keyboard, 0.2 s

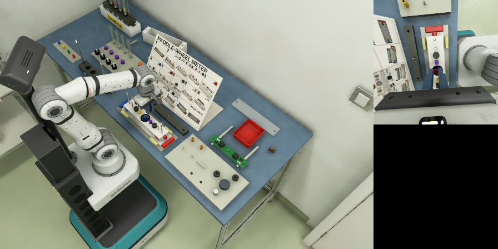R -166 1226 911, 1 100 -1, -72 0 -70, 12. Base. Camera 1356, 0 83 56, 100 0 0

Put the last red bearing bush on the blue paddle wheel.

> a20 f30 w17 x3
